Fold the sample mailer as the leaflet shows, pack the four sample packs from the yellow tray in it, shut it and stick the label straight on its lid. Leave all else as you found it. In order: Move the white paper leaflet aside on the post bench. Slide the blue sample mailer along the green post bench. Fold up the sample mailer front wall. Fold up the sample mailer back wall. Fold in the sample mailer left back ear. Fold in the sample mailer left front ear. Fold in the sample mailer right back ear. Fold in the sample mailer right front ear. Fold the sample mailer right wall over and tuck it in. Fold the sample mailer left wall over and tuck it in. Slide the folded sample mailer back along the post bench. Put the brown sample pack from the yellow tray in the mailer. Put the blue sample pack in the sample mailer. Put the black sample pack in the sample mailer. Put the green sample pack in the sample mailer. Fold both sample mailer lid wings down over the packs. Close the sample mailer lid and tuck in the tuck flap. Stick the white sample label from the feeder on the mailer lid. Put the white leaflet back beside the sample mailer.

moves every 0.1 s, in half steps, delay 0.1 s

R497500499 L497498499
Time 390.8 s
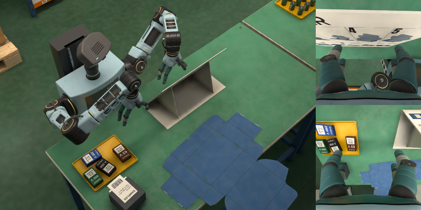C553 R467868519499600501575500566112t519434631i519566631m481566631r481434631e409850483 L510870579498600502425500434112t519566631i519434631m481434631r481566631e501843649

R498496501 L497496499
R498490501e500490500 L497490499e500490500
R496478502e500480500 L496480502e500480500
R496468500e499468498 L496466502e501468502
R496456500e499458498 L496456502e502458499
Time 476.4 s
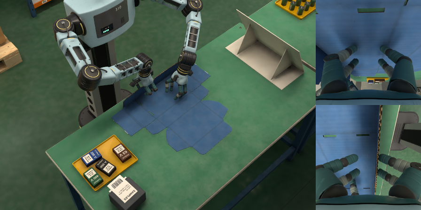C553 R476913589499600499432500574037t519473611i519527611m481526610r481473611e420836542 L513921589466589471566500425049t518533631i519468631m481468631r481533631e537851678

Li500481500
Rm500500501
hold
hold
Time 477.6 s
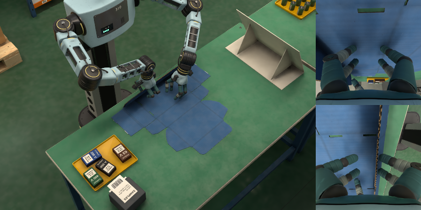C553 R480913584499600499433500574038t519473611i519527612m481528612r481473611e420836543 L513921589466589471566500424051t518533631i519466631m481468631r481533631e537851678

R508504488m500498498
Rm500497498 L494520505t501502501
Li500484501
Rm500497498
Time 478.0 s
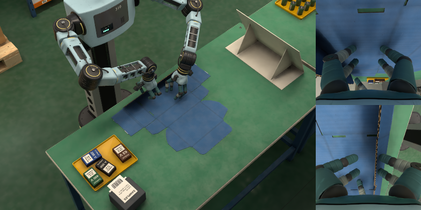C553 R481914583499600499433500574038t519473611i519527611m481527612r481473611e421836543 L513921589466589471565500424051t519533631i519466631m481468631r481533631e537851678

Ri500499499
Rm500497498 Li500485501
hold
Ri500499499m500497498
hold
Lt500502500i500486501
R497498503i500499499
R491494511
R485492516
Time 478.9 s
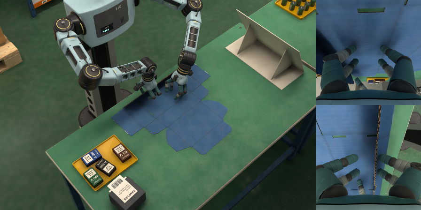C553 R481914583499600499433500574037t519473611i519527611m481527611r481473611e421836543 L513921589466589471565500424051t519533631i519466631m481468631r481533631e537851678

R478494521
R478496524 Li500487501
R478498524 Lt501501500
R480500523i500501501
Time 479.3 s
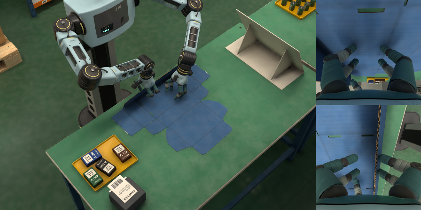C553 R477913587499600499433500574036t519473611i519526610m481526610r481473611e420835542 L513921589466589471565500424051t518533631i519466631m481468631r481533631e537851678

R480502523m500499500
R480506523m500500501
R481506521 Li500488501
R486506515m500501501
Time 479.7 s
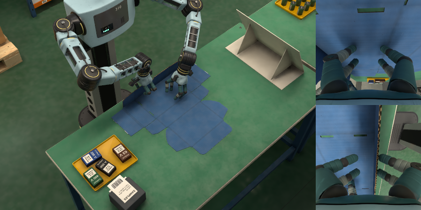C553 R474913590499600499433500574037t519473611i519527611m481525610r481473611e419836542 L513921589466589471565501424051t519533631i519466631m481468631r481533631e537851678

R491504508m500501501
hold
Lt500500501
Rm500501500 Li500489501
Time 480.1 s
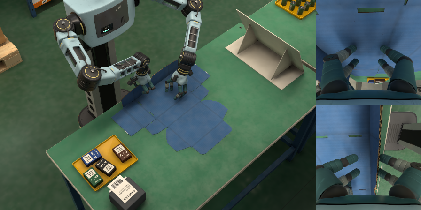C553 R473914592499600499433500574037t519473611i519527611m481526611r481473611e419836542 L513921589466589471565500424051t519533631i519466631m481468631r481533631e537851678

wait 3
Li500490501
R501500502
hold
hold
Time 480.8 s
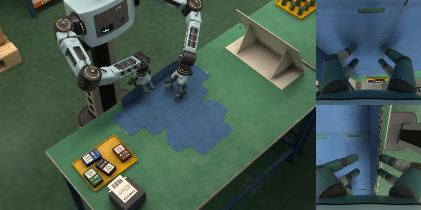C553 R473914592499600499433500574037t519473611i519527611m481527611r481473611e419837543 L513921589466589471566500424051t518533631i519466631m481468631r481533631e537851678

Li500491501
Lt501500500
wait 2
R498502501496500495500t500503498i500497498m500497498r500502498
R495506504492500494500
R492508506489500491500t500503498i500497498m500497498r500502498 Li500492501
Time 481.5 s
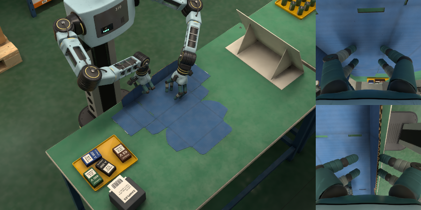C553 R473914592501600497433502574034t519475610i519525610m481525610r481475610e420837543 L513921589466589471565500424051t519533631i519466631m481468631r481533631e537851678

R492508506488500489500t500504499i500497499m500496499r500503499
R492508506488500489500t500505500i500496500m500495500r500504500 Lt501499500
R492506506488500489500t500505500i500495500m500495500r500504500 Li500492502
R492508509488500489500t500505500i500495500m500495500r500505500 L497518505t500499501
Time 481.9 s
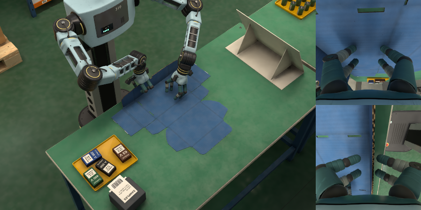C553 R471916593507599490433512573025t519480609i519521609m481521609r481478610e420837543 L513921589466589471565500424051t519534631i519466631m481468631r481533631e537851678

R492508509488500489500t500505500i500495500m500495500r500505500e510498505 Li500493502
Rt500505500i500495500m500495500r500505500
Rt500505500i500495500m500495500r500505500
Rt500505500i500495500m500495500r500505500 Lt501499500
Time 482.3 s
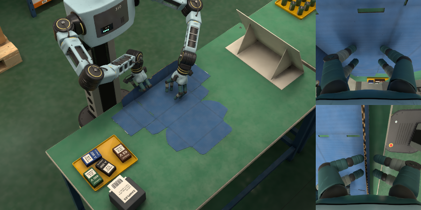C553 R470917594512598485434519573013t519486609i519516609m481515609r481483609e421837544 L513921589466589471566500424051t518533632i519466631m481468631r481533631e537851678

Rt500505500i500495500m500495500r500505500
Rt500505500i500495500m500495500r500505500 Li500494501
Rt500505500i500495500m500495500r500505500 Lt501498500
Rt500505500i500495500m500495500r500505500
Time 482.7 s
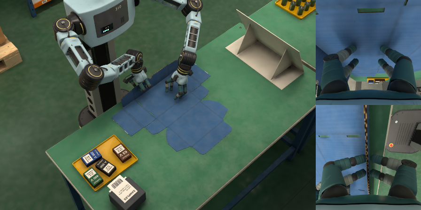C553 R470917594512598485434519573002t519492609i519510609m481510609r481489609e421837544 L513921589466589471565500424051t519533631i519466631m481468631r481533631e537851678

Rt500500499i500495500m500499500r500505500
Rt500499500i500500499r500505500
Rt500504497i500496496m500495496r500504497 Li500495501
Rt500508495i500492493m500490493r500507493 L500506506
Rt500510493i500488490m500487489r500510490 L508480509500498503500
